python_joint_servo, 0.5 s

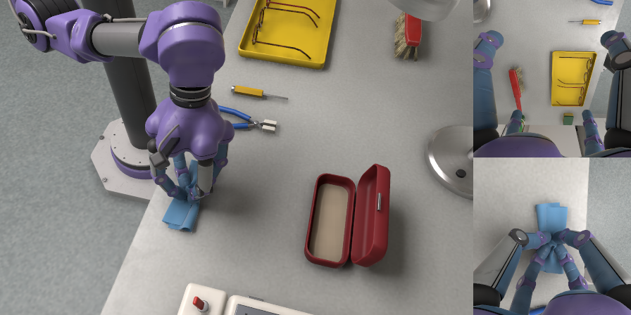R joints 37 15 77 49 -137 -109, 679 -454 22, 8 -27 -96, -87 45 -20, 13, tips 0 -16 179, 15 0 179, 0 16 179, -17 0 179. L joints 91 -23 19 125 142 -147, 736 -40 298, 0 0 -100, -42 -91 0, 195, tips 0 110 179, 110 0 179, 0 -110 179, -110 0 179. Camera 952 -718 622, -33 49 -81, 83 55 0
right.servo_j([0.642, 0.255, 1.338, 0.853, -2.395, -1.894])
right.gripper.move(0.013)
right.move_thumb(0.000, -0.016, 0.179)
right.move_index(0.015, 0.000, 0.179)
right.move_middle(0.000, 0.016, 0.179)
right.move_ring(-0.017, 0.000, 0.179)
left.servo_j([1.597, -0.402, 0.327, 2.180, 2.484, -2.570])
left.gripper.move(0.195)
left.move_thumb(0.000, 0.110, 0.179)
left.move_index(0.110, 0.000, 0.179)
left.move_middle(0.000, -0.110, 0.179)
left.move_ring(-0.110, 0.000, 0.179)

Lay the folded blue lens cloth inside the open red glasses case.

right.servo_j([0.642, 0.255, 1.338, 0.852, -2.393, -1.895])
right.gripper.move(0.000)
right.move_thumb(0.000, -0.005, 0.179)
right.move_index(0.003, 0.000, 0.180)
right.move_middle(0.000, 0.006, 0.178)
right.move_ring(-0.005, 0.000, 0.180)
left.servo_j([1.601, -0.402, 0.319, 2.188, 2.476, -2.564])
